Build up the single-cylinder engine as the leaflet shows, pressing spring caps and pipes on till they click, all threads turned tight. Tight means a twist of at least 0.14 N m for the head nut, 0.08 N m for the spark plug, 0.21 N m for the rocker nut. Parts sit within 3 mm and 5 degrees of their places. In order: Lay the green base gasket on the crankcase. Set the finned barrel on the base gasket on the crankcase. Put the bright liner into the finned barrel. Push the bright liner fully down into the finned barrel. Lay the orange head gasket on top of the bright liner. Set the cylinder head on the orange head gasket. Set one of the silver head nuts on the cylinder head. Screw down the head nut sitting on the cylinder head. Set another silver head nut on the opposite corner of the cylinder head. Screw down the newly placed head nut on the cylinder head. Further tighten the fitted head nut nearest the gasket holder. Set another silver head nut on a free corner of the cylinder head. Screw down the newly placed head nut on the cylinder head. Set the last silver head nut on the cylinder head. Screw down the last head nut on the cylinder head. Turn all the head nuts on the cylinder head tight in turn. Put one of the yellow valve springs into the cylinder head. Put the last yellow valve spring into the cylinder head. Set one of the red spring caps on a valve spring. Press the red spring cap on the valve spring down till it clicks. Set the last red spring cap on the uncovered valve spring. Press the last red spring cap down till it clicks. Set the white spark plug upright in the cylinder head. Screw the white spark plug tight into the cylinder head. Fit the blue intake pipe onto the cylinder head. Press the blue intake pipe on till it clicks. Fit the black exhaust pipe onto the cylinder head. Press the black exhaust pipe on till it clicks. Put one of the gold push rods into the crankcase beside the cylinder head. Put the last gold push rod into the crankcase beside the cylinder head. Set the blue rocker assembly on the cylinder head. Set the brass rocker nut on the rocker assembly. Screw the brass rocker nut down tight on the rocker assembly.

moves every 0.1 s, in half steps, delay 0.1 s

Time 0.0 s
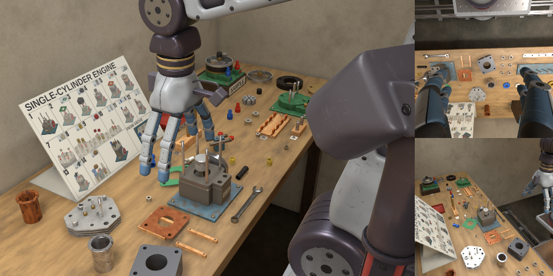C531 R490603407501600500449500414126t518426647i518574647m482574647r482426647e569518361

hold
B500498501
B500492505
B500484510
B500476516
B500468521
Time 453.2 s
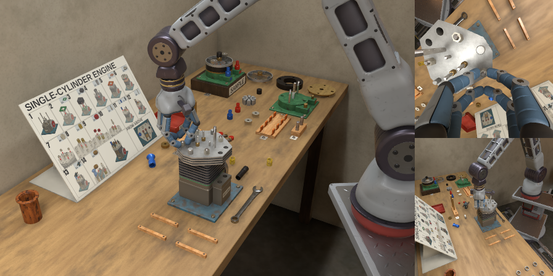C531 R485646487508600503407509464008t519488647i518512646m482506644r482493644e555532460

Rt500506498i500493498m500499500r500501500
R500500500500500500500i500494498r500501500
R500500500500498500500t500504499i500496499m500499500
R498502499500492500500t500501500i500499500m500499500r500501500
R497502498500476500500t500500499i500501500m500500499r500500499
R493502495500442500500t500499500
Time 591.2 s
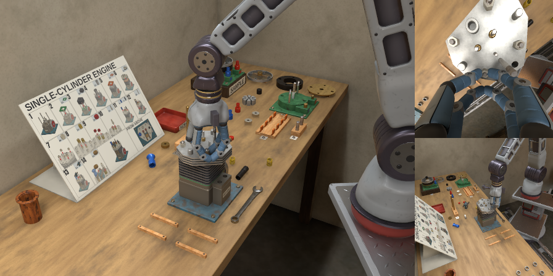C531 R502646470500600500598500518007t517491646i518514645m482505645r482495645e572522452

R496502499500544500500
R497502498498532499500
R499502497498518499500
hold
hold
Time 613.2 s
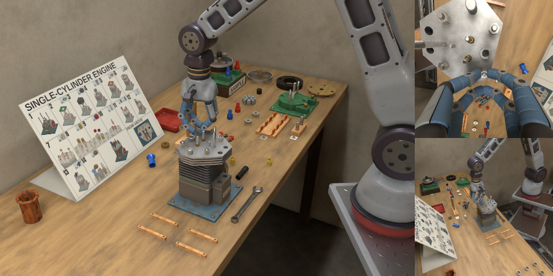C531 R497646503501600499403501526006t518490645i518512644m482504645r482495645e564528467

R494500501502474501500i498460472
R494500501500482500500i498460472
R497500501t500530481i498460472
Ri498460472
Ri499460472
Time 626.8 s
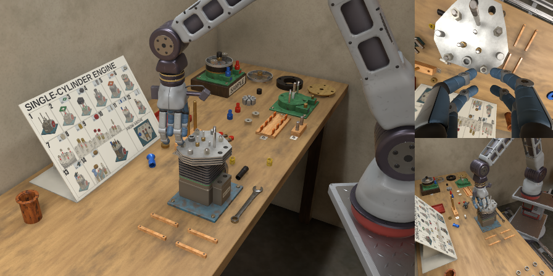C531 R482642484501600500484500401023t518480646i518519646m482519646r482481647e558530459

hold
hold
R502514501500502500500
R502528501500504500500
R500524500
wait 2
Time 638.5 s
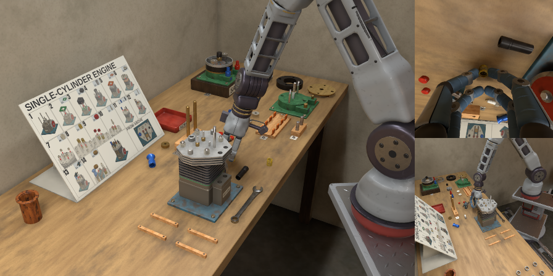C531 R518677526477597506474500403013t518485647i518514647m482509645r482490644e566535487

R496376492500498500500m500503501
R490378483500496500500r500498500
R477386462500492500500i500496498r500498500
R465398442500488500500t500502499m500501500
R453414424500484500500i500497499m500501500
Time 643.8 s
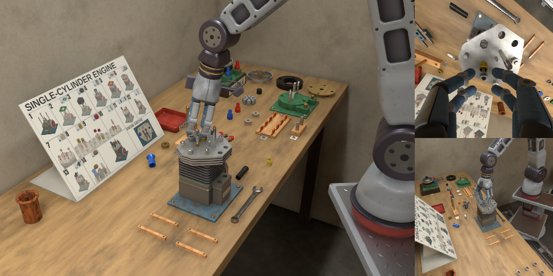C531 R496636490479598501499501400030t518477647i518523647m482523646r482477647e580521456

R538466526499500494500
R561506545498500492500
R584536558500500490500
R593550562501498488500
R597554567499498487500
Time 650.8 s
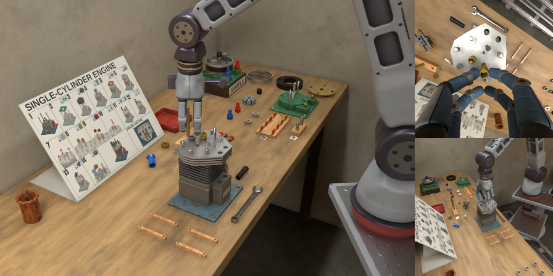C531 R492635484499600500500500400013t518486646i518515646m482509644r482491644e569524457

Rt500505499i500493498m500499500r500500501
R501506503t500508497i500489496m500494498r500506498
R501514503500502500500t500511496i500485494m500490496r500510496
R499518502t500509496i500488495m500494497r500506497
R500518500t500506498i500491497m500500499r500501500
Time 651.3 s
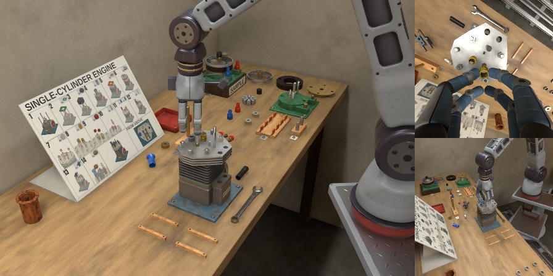C531 R492636484499600500499500400012t518487646i518515646m482506643r482493643e568525457

R500522500t500504498i500493498m500503501r500498501
R500528500t500503499i500495499m500504502r500496502
R500530500t500503499i500496499m500504502r500496502
R500526500t500502499r500496501
R500514500i500497499m500503501r500497501
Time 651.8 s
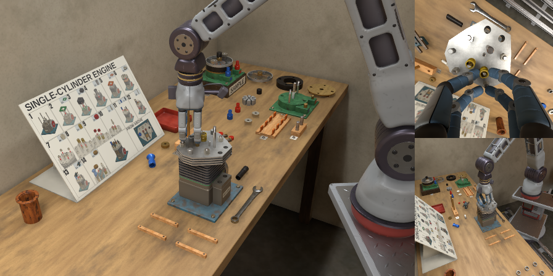C531 R492643484499600500499500400013t518486647i518516647m482510645r482490645e565526458

Rr500497501
Rt500504499i500495498m500501501r500500499
Rt500506498i500490496m500497500r500505498
Rt500505499i500493498m500498500r500504499
Rt500501499i500498499m500499500r500500501
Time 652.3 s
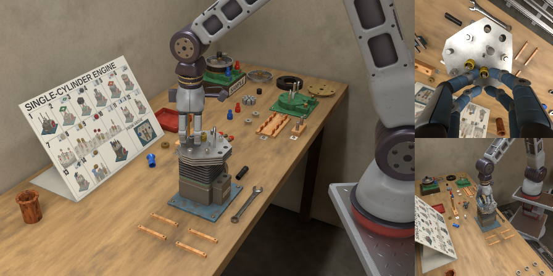C531 R492644484499600500499500400013t518486647i518515646m482510644r482490644e565526458

Rt500499500i500501500m500501500r500496501
Ri500501500r500496501
Rt500499500i500502501m500502501r500496501
Rt500498500i500502500m500502501
Rt500496500i500504500m500505501r500496500
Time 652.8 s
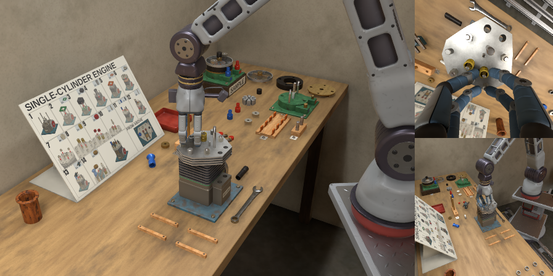C531 R492644484499600500499500400016t518485647i518517647m482511643r482487646e565526458

Rt500495500i500504500m500509502r500494500
Rt500495500i500503500m500512503r500494500
Rm500514504
Rr500497501
Rm500502501
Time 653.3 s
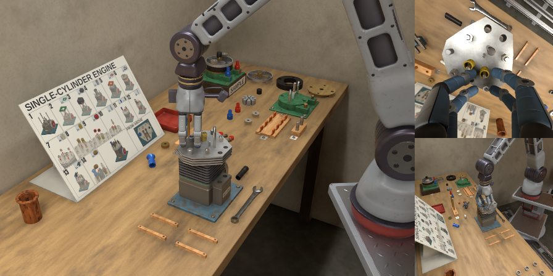C531 R492644484499600500499500400026t518479647i518521647m482522646r482480646e565526458

Rm500497500
hold
Rt501500500
R500496500t501498500i500502500m500501500r500498500
R500478500t501497500i500503500m500502500r500497500
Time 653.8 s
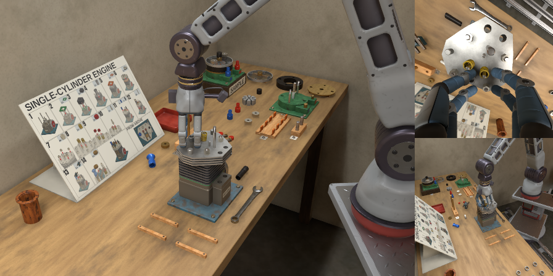C531 R492644484499600500499500400026t518479646i518521647m482521647r482479647e565526458

R502458501t500496500
R503438507500504500500t500498500
R505436513500514500500m500501500
R517460539500540500500t500501500
R528496565498568499500
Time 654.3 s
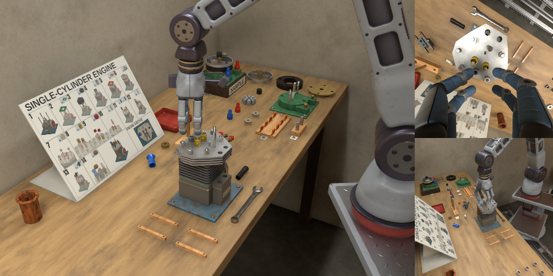C531 R493631486499600501491501400032t519475646i518524647m482523647r482476647e571523457

R537522584498586499500
R541532589500592500500
R543534593500596500500
R542534594500596500500
R540534593500596500500
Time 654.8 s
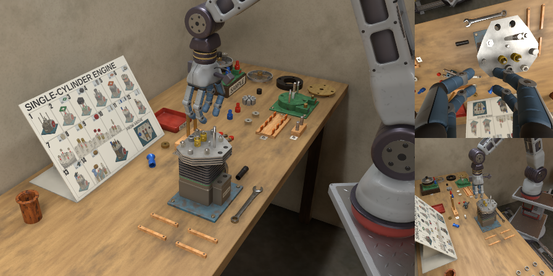C531 R504638510500600500418500443031t519476646i518524647m482524647r482476647e571525467

R541534592500596500500
R541534592500596500500
R543534593501596498500
R540536593501596498500
R540534593500598500500
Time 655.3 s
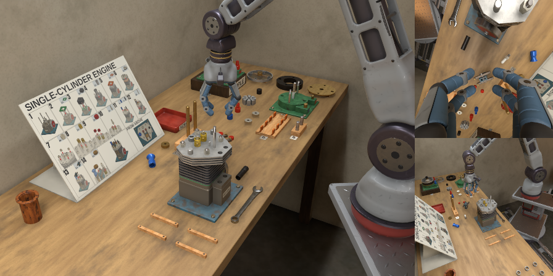C531 R514647532501600500402501518031t519476646i518524647m482524647r482476647e569530480

R541534592500598500500
R541538592502596501500
R541554589502592501500
R538574582500586500500
R527598563500566500500
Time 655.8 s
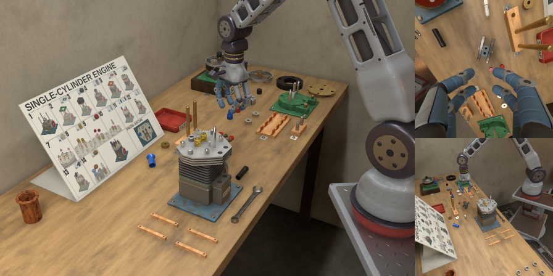C531 R524658556500600500449500586031t519476646i518524647m482524647r482476647e568540497

R518610541502542501500
R509594518502520501500
R503564507
R500530500
R500510500501500498500
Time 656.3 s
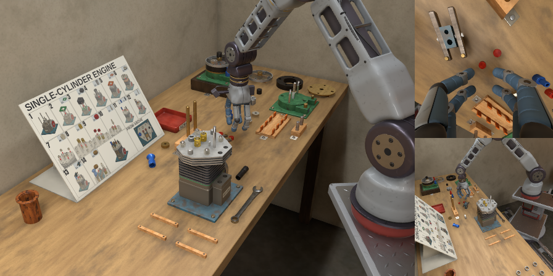C531 R528681563500600499474500597031t519476646i518524647m482524647r482476647e564550508

R500500500
hold
hold
R498520496
R497540493
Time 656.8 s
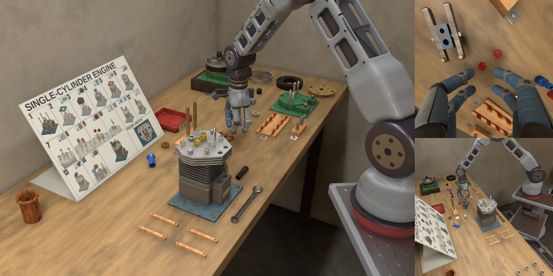C531 R528682563500600500475500597031t519476646i518524647m482524647r482476647e563551509

R499546494
R501534498
R500522500
hold
hold
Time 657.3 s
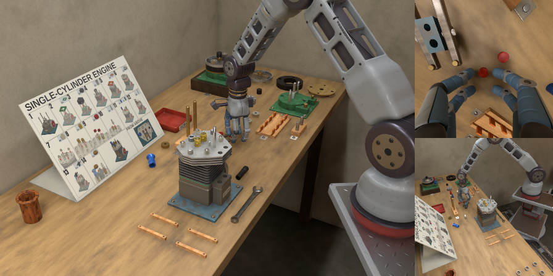C531 R527689562501600500475500597031t519476646i518523647m482523647r482476646e561554511

R500504500t500503500i500496500m500497500r500504500
R500502500t500505500i500495500m500495500r500505500
hold
Rt500505500i500495500m500495500r500505500
Rt500505500i500495500m500495500r500505500
Ri500495500m500495500
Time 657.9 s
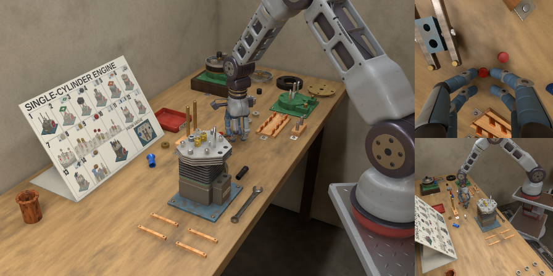C531 R527689563500600500475500597017t519484646i518517647m482517647r482482646e561554511

Rt500505500i500495500m500495500r500505500
Rt500505500i500495500m500495500r500505500
Rt499500500i500499500m500495500r500505500
Rm500495500r500505500
Ri500500499m500495500r500505500
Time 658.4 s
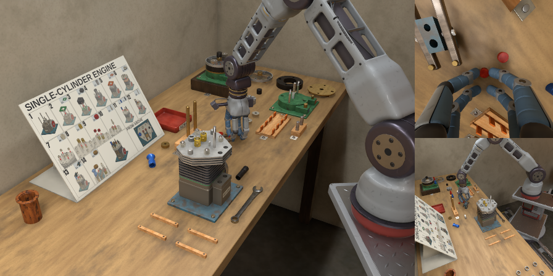C531 R527689563500600500475500597015t518485647i518517647m482511647r482488647e562554511

Rm500495500r500505500
Rm500495500r500505500
R500500500r500505500
R500492500t500503499i500496499m500497499r500502499
R498478499t500506498i500491497m500492496r500507496
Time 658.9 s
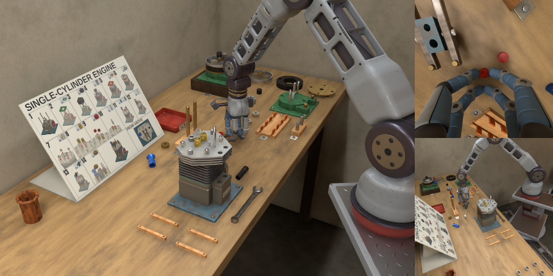C531 R527688562501600500475500597015t518485646i518517646m482506647r482493647e562554511

R498456499t500509497i500488496m500489494r500510494
R497438493t500505498i500492497m500493496r500507496
R491426467t500503499i500496499m500496498r500504499
R481424436r500504499
R472426410
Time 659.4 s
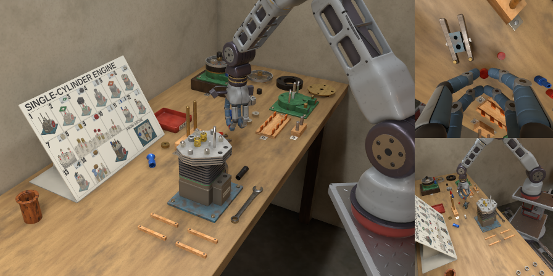C531 R525671554500600500475500597014t518486646i518516646m482505646r482493646e565544501

R467428397t500504499i500494498m500495498r500505498
R464430390t500505498m500494497r500506497
R465430388i500492497m500493497r500507497
R465432388t500506497i500491496m500492496r500508496
R464430390498500499500t500507497i500489496m500490496r500509496
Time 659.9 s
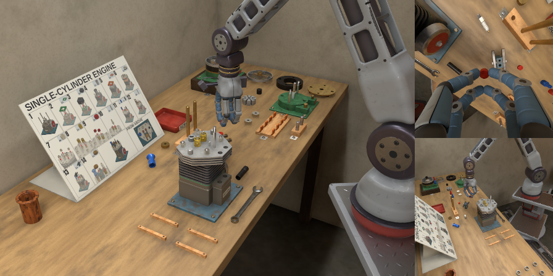C531 R516654528500600501475499597013t518487646i518515646m482505646r482493646e569530479

R464430390i500489496m500489495r500510495
R464430390498502499500
R465432388
R466436394
R473450413
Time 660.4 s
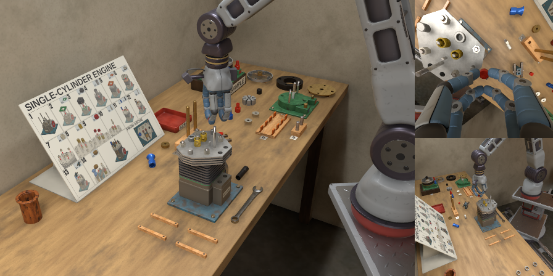C531 R506635497501600501475499597012t518487646i518515646m482505646r482494646e576522461

R478472436
R488504465
R495528487498500499500t500505498i500493498m500493497r500507497
R498528499t500503499i500496499m500496498r500504499
R500512500
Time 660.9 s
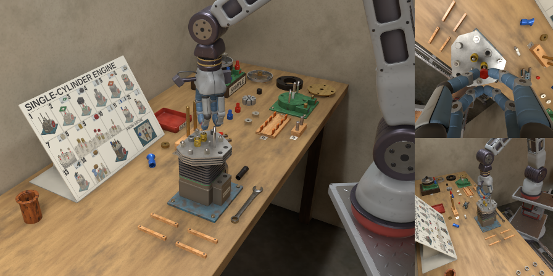C531 R504637491502600500475500597013t518486646i518516646m482505646r482493646e575522458

hold
hold
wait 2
R496504499
R493510500501500498500
R493516500
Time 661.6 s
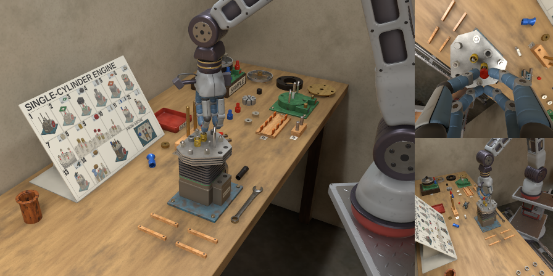C531 R503638491502600500475500597013t518486646i518516646m482506646r482493646e574523458

R497516501
R500512500
hold
hold
hold
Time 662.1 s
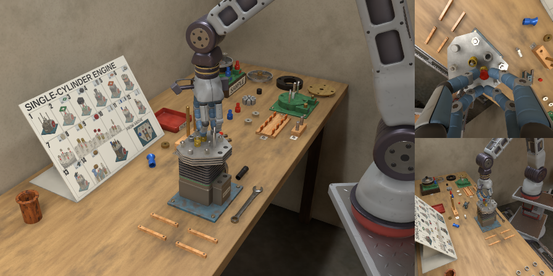C531 R503640491503600501475500597013t518486646i518515646m482506646r482493646e572523459

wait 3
Rt500501499i500498499m500498499r500502499
Rt500501500i500499500m500499500r500501500
Rt500499500i500501500m500501500r500499500
Rt500499500i500501500r500499500
Rt500499500i500501500m500501500r500499500
Rt500498500i500502500m500501500r500498500
Rt500495500i500505500m500505500r500495500
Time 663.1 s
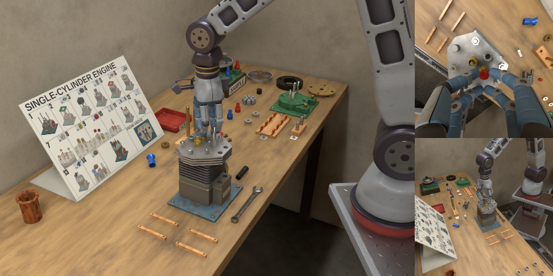C531 R503640491503600501475500597016t518485646i518517646m482507646r482491646e572523459

Rt500492500i500508500m500512500r500488500
Ri500506500m500514500r500488500
Rt500497500i500503500
Rr500494500
Ri500498500r500496500
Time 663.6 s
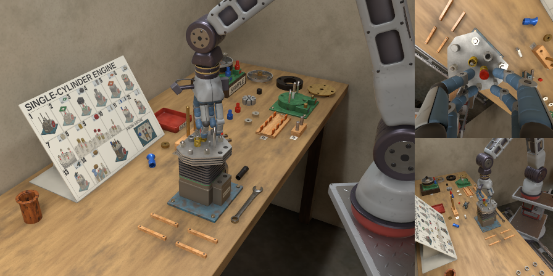C531 R503640491503600501475500597030t518477646i518524646m482522646r482478646e572523459

Rr500498500
Rr500500501
R502492501r500501500
R503478502
R505476503
R502486501
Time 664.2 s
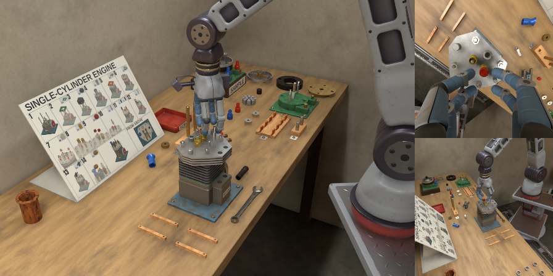C531 R504637491503600501475500597028t518477646i518522646m482522646r482478647e574522458

hold
R500500500
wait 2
Rt500501500i500499500m500499500r500502500
Rt500504500i500495500m500496500r500505500
hold
Rt500504500i500495500m500496500r500505500
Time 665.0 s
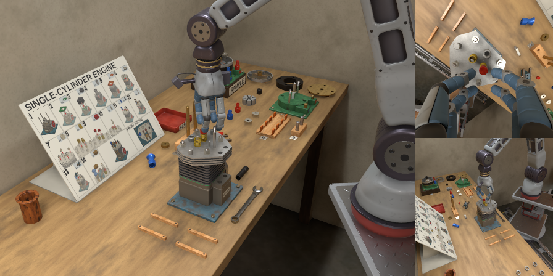C531 R504636491503600501475500597022t518480646i518519646m482519646r482482647e575522458

Rt500504500i500495500m500496500r500505500
Rt500504500i500495500m500496500r500505500
Rt500504500i500495500m500496500r500505500
Rt500504500i500495500m500496500r500505500
Rt500504500i500495500m500496500r500505500
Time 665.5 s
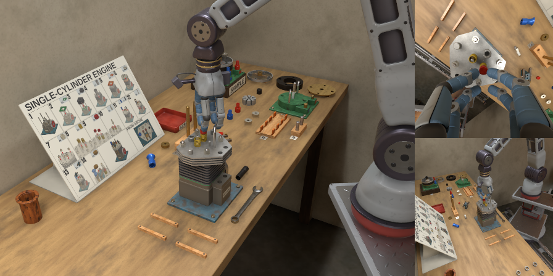C531 R504636491503600501475500597010t518486646i518512647m482514646r482488647e575522458

Rt500504500i500495500m500495500r500505500
Rt500504500i500495500m500495500r500505500
Rt500504500i500495500m500495500r500505500
Rt500504500i500496500m500495500
Rt500504500m500495500
Rt500501500i500497499m500497499r500504499
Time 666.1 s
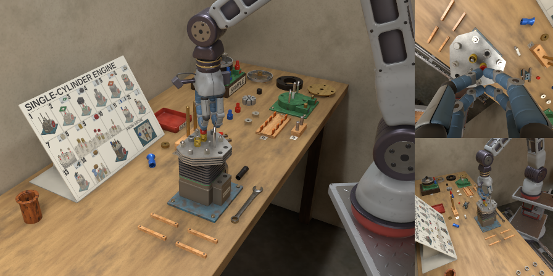C531 R504636491503600501475500597000t518493647i518506647m482507647r482494647e575522458

Rt500506498i500490496m500491496r500510496
Rt500504498i500492497m500494497r500508497
Ri500493497r500507497
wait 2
R500508500i500494497r500506497
R500514500t500503498
R500520500i500495497m500495497r500505497
R500524500t501505498i500492497m500492497r500509496
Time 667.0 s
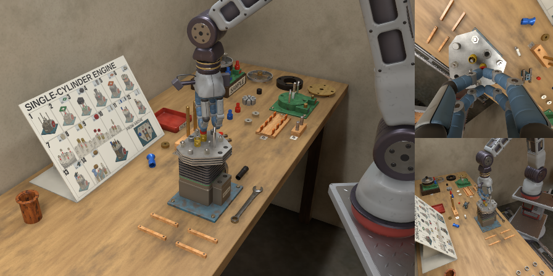C531 R504638491502600501475500597000t518492646i518504646m482507647r482495647e574523458

R501528498t501507498i500491497m500491496r500510496
R501532498
R501534498r500510496
hold
hold
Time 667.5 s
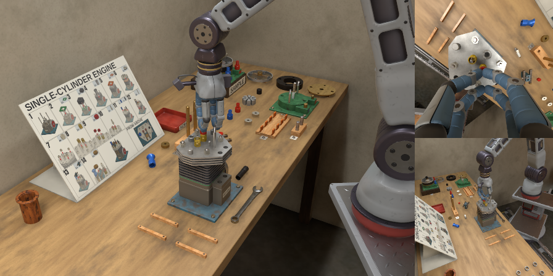C531 R504638491500600500475500597000t518492646i518504645m482507647r482496647e574522459

R500522500
R501512498
R501502498
R501492498
R500492500
Rt500507497i500490495m500489495r500510495
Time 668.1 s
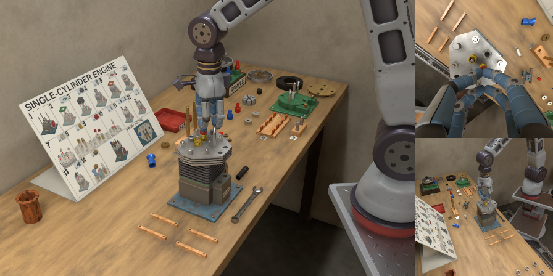C531 R504637491502600500475500597000t519493647i518504647m482507647r482496647e575522458

Rt500508496i500488494m500488494r500512494
Rt500509496i500487494m500487494r500513494
R500496500i500487494m500486494r500513494
R500480500t500503497i500494496m500494496r500506496
R501466503500502500500t500492499i500509499m500507499r500491499
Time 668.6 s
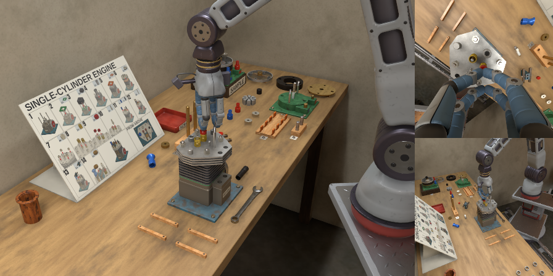C531 R504635491503600501475500597000t519493647i518504647m482507646r482496647e575522458

R503474517500510500500t500484500i500518500m500516500r500482500
R505496538500522500500t500485501i500519501m500516501r500482501
R508528569500540500500
R514552592500556500500
R515566608500566500500
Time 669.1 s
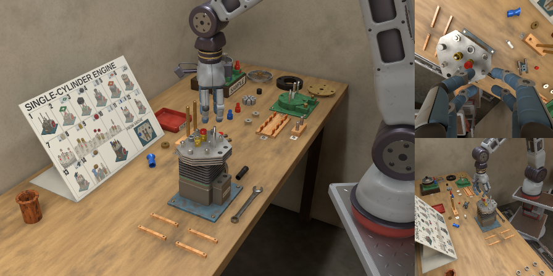C531 R506637504503600500502500600030t519477647i518523647m482523647r482477647e573524464

R518568612502568501500
R518572615502570501500
R519570613502570501500
R516570613502568501500
R516570613502568501500
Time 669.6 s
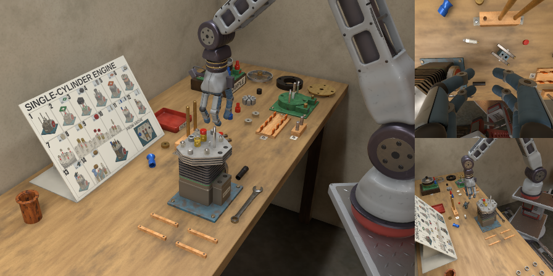C531 R511655533502600498560500580031t519476647i518524647m482523647r482477647e564534484

R516572613502570501500
R518570612502568501500
R516570603504564501500
R515570591504556501500
R509562557502536501500
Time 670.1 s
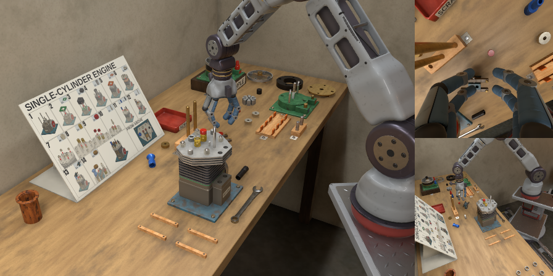C531 R515676562501600499596500529031t519476647i518524647m482524647r482477647e559550504

R503552527502516501500
R500530507
hold
hold
R498498499500500500500
